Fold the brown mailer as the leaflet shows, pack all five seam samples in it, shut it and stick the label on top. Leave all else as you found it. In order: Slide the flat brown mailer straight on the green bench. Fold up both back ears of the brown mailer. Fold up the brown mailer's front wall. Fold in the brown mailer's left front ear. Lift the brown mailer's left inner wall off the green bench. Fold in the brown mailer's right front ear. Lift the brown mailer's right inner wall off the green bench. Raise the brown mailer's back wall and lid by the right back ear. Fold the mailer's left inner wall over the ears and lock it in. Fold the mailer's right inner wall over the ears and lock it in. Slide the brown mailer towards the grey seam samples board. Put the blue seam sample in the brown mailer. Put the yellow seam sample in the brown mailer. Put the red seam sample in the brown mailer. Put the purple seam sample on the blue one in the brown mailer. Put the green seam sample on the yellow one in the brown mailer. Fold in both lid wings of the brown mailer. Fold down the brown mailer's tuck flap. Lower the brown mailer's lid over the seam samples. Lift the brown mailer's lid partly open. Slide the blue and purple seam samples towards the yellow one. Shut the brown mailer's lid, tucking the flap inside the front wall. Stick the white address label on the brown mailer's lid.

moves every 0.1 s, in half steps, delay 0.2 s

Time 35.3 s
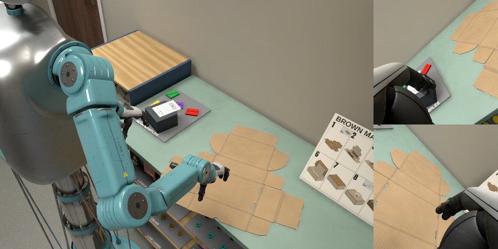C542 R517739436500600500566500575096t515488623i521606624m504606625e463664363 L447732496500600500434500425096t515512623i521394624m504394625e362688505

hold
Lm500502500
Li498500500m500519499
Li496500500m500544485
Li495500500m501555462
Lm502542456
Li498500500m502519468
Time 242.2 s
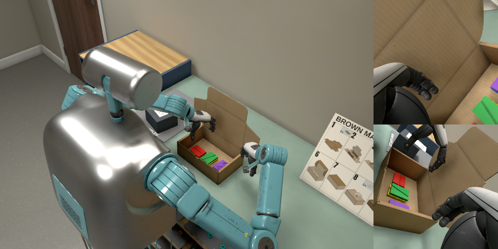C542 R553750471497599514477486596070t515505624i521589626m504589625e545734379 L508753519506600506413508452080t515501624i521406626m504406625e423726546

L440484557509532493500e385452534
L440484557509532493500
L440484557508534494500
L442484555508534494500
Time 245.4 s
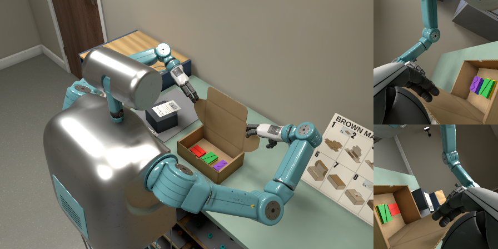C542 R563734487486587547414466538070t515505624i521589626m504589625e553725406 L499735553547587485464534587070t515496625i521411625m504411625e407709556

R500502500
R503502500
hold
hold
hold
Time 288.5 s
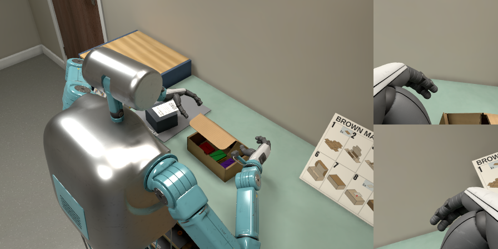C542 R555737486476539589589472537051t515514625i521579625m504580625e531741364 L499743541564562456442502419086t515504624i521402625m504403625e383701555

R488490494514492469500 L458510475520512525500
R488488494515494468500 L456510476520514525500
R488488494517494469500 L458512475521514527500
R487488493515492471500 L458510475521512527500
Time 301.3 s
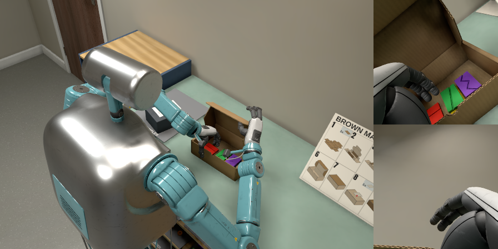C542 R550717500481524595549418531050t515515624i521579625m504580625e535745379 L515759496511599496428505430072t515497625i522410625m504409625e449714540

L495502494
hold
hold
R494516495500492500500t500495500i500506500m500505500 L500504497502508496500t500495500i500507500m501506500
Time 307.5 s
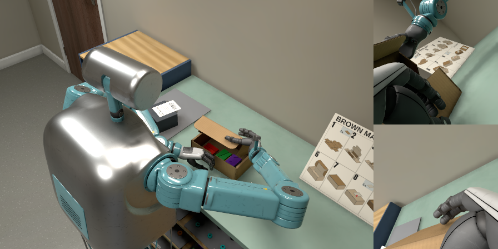C542 R543742501424517562564526572083t516497624i521595625m504595625e562702387 L517778490561579492422562510012t515466624i521440625m504440625e429721547

hold
R500502500500500500500t499502500
R501498502498500501500
R504484505490500510500
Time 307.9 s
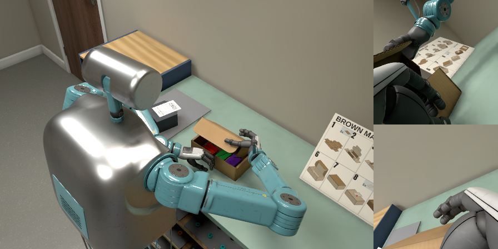C542 R543743501425519563566521572083t516497624i521595625m504595625e562704386 L517778490561579492422562510012t515466624i521440625m504440625e429721547

R505468506485500519500
R500464500
R494470492500500500500t500499500
R490490487512500486500
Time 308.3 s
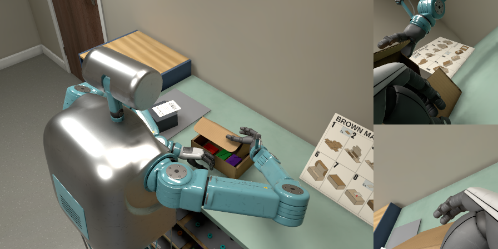C542 R543738501423516562563532570081t515499624i521595625m504595625e564694389 L517778490561579492422562510012t515466624i521440625m504440625e429721547

R487510487520500477500
R486522485522500473500
R489526486520500474500
R495526491516500478500
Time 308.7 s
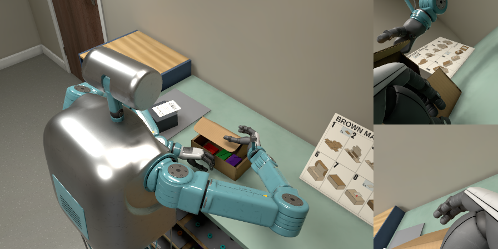C542 R541739499426520564567514573082t515498624i521595625m504595625e561705382 L517778490561579492422562510012t515466624i521440625m504440625e429721547

R500522497509500483500
R502520503503500488500t500501500
R504520505500500490500
hold
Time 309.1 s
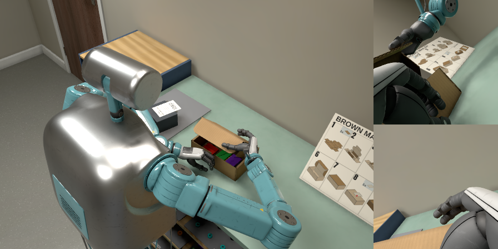C542 R541744498429525566568499574083t516497624i521595625m504595625e558713380 L517778490561579492422562510012t515466624i521440625m504440625e429721547

R500504503
hold
Rt499502501
R500502500500500497500t499505500i500497500m500497500 L501500502
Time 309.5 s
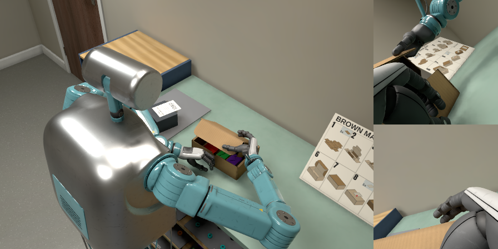C542 R541745498429527565567497574082t516498624i521595625m504595625e558714380 L517778490561579492422562510012t515466624i521440625m504440625e429721547

R501504502507498489500t499510500i500491500m500492500 L506500505
R502510503514496482500t499512500i500488500m500488500 L512500509500498500500
R502510503515498481500t499506501i500496501m500498500 L513500510
R502508503514500482500t500519499i500490500m500495499 L512500509500498500500
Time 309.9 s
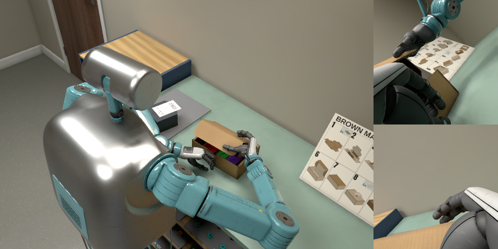C542 R541746498430529566566489575068t516505624i521587625m504588625e556716380 L518778491561579493422562509012t515466624i521440625m504440625e429721547

R502506503511500481500t502534494i499480497m500489498 L508500507500498500500
R504504505509502483500t502536492i499476496m500486498 L504500502
R504504505509502483500t501528492i500480496m500484498
R502504503509502483500t499510497i500490498m500487499
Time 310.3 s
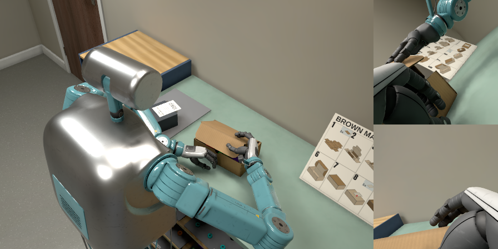C542 R542748499435532568563474573025t518533621i520568623m504579624e554722380 L520778493561579493422562508012t515466624i521440625m504440625e430721547

R501504502509502483500t498497502i500498501
R502504503509502485500t498488505i500505502m500496501
R502504503509502485500t498475506i501516503m500509502
R500502503507502487500t498478504i501513502m500507502
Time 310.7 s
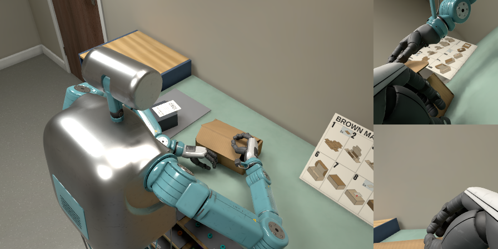C542 R543749500440535572560461570009t517539620i520560623m504566623e551727380 L520778492561579493422562508012t515466624i521440625m504440625e430721547

R500502503505502494500t498475502i501514501m500510501
Rt498478500i500511501m500509501
R500500500t498481499m500508500
hold
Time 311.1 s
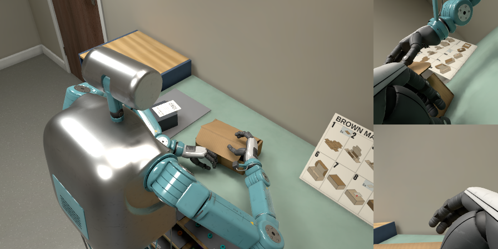C542 R543749500443536574558455567052t515511625i521578625m504577626e549729380 L520778492561579493422562508012t515466624i521440625m504440625e430721547

R500500500t499495499
Rt499501500
Rt499504500
Rt499506501
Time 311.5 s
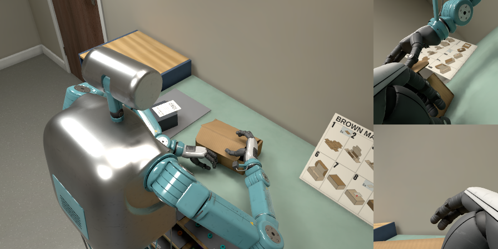C542 R543749500443536574559455567067t515500623i521582626m504582625e549729380 L520778492561579493422562508012t515466624i521440625m504440625e430721547

Rt500507501
Rt500508501
Rt500508500
Rt499507500
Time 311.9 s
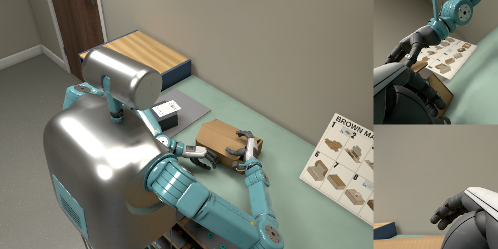C542 R543749500443536574559455567060t515507625i521582626m504582625e549729380 L520778492561579493422562508012t515466624i521440625m504440625e430721547

hold
Rt499504500
Rt499503499
Rt499502499
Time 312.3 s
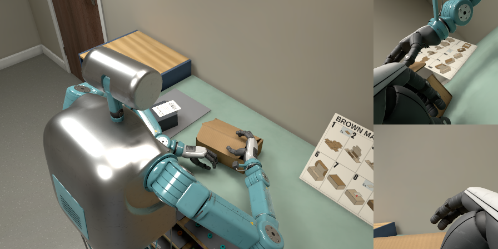C542 R543749500443536574558455567054t515513625i521582626m504582625e549729380 L520778492561579493422562508012t515466624i521440625m504440625e430721547

hold
Rt499500500
Rt499499500
hold
Re510488503
Rt498498501e514480505
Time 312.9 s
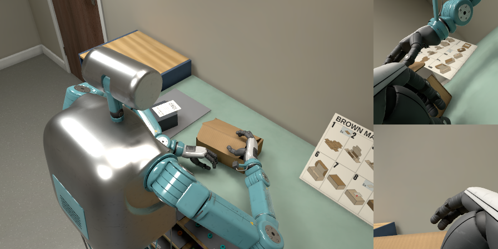C542 R543749500443536574559455567053t515514624i521582626m504582625e549729380 L520778493561579493422562508012t515466624i521440625m504440625e430721547

Re514478505
Re515478506
Rt499499500e518476507
Re517474509
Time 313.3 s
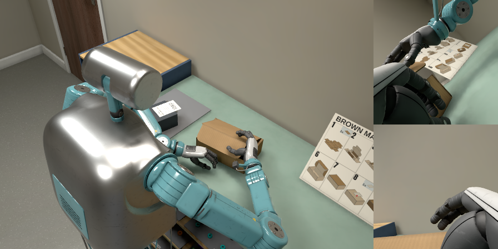C542 R543749500443536574559455567055t514512625i521582626m504582625e552725381 L520778493561579493422562508012t515466624i521440625m504440625e430721547

Re517472509
Re517468512
R500494500t500496500i500504500m500504500e517468512 Lt500504500i500496500m500496500
R500472500t500489499i500510500m500509500e513470500 Lt500510500i500490500m500490500
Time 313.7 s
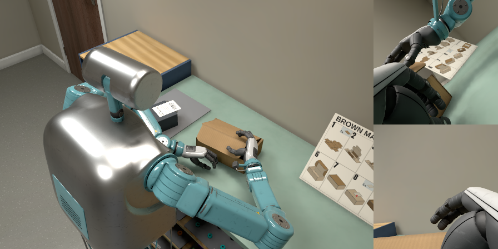C542 R543749500443536574559455567056t514511625i521582626m504582625e556719383 L520778493561579493422562508012t515466624i521440625m504440625e430721547

R498454501494500502500t500481499i500514500m500514500 Lt500514500i500487500m500487500
R505458509485502507500t501481499i500513500m500516500 Lm500490500
R509472518475502510500t501489500m500512500
R510484523469504512500i500506500
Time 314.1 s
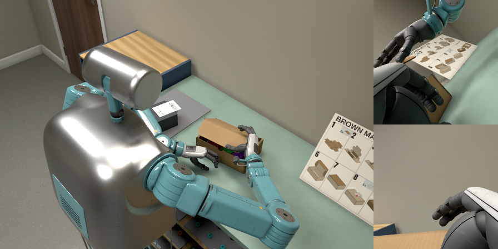C542 R543742501443538572560460569087t515494624i521596626m504596626e558713382 L520778492561579493422562508036t515479624i521428625m504428625e430721547

R511486524467504513500
R512490521467504516500i500503500 L499498498
R516488523465504514500t500501500 L499492498500498500500
R515490526467504513500 L498486497500494497500
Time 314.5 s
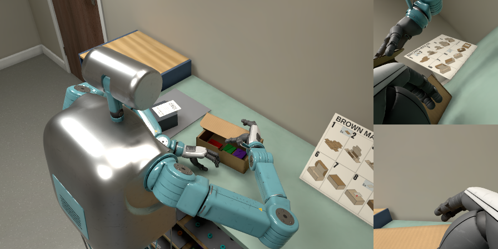C542 R545739506440549563565484575096t516490624i521602625m504602626e558715385 L520778492561579493422562508040t515481624i521426625m504426625e430721547

R514490527467504513500 L498478494500490497500
R515496529465504514500t499501501 L495472491499488496500
R516504533467504516500 L495466491499486496500
R518514539467502516500t499502501 L497466490500486497500e512500496
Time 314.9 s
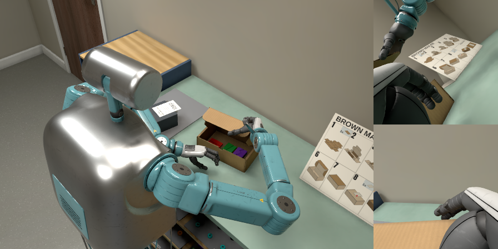C542 R548738511435557551567510574096t515490624i521601626m504602626e560711395 L520773491563577497423563503040t515481624i521426625m504426625e430722547

R519524544468500517500 L500466490500488497500e516498495
R518532547468500517500t501508502i500499500m499497500 L504468492500490497500e514500495
R518528549469502519500t501513503i500494501m500494500 L506466495500490497500e514500495
R518528549468502517500t501500500i500502499m500499500 L506468495500492497500e514496495
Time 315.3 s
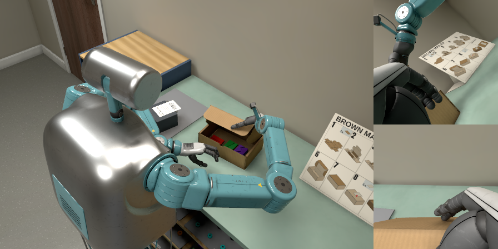C542 R552742520428558537564536568095t515491624i521600626m504603625e560709412 L520766490565576503424565496040t515481624i521426625m504426625e432722546

R518530547469502516500t500498500m500501500 L509470495500492497500e516494495
R516530541474502515500t500494499 L509470495500494497500
R515532532477502513500m499502500 L509472495500494497500
R505534516486502505500m499502500 L506482498
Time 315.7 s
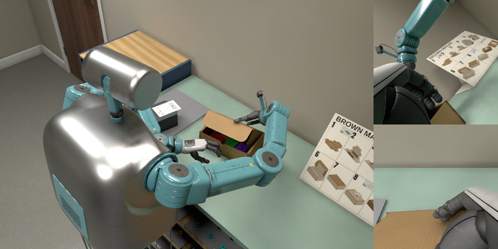C542 R555748529420554525558558557093t516491624i521597627m505601625e552706434 L521759488566575507426566492040t515481624i521426625m504426625e436721545

R497538500t499500500
R496544488 L502500499
R495544486t500501500m498505500
R494538489m497507500
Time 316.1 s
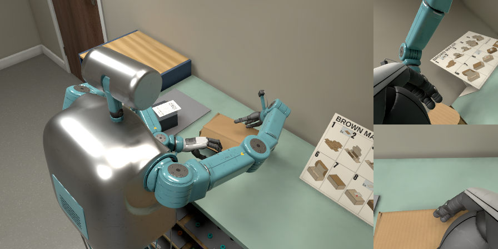C542 R555754530419554523557562554092t515491624i521597627m507598625e547706441 L522757488567574508426567491040t515481624i521426625m504426625e437720544

Rm496510500
Rm494512500
Rm493514500
Rm492516500
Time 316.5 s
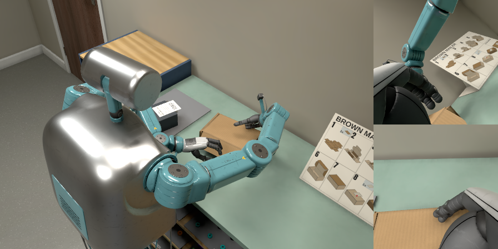C542 R555755530420555525558560555089t515492624i521597627m510595625e548708439 L522757488567574508426567491040t515481624i521426625m504426625e437720544

Rm491517500
Rm490518499 L502500503
Rm489520499 L504500505
Rm489521498
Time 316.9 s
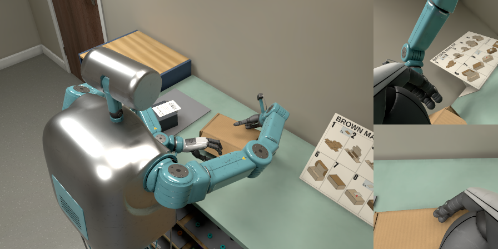C542 R555755530420555525558560555090t515492624i521597627m509595625e548708439 L522757488567574508426567491040t515481624i521426625m504426625e437720544

Rm488522498
Rm488523497
Rm487524497
R495524491m486525496
R495506491m485525495
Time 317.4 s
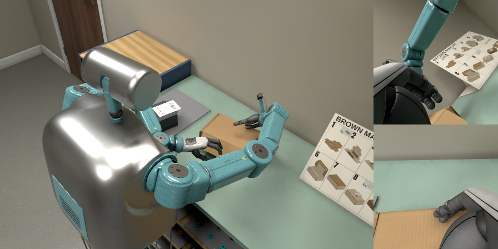C542 R555754530420555525558559555090t515492624i521598627m507596626e548708439 L522757488567574508426567491040t515481624i521426625m504426625e437720544

R495488491m485525494
R501476492
R507474492m489516495
R506486495m493508497
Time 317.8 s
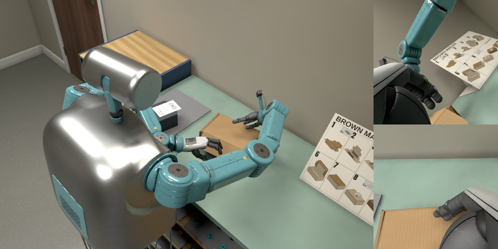C542 R553750530419554523557562555096t515492624i521598627m496613624e550706438 L522757489567574508426567491040t515481624i521426625m504426625e437720545

Rm496503499
R505504496m499499500
Rm501495501
Rm502493502 Le492510499
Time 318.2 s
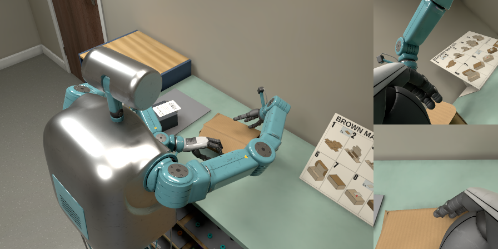C542 R553747529419554522556563554096t515492624i521598627m493619622e550705438 L522757489567574508426567491040t515481624i521426625m504426625e437720544

Rm503490502 Le471536492
Rm504490502 Le456556486
Rm504490501 Le451562480
Rm503492501 Le451562472
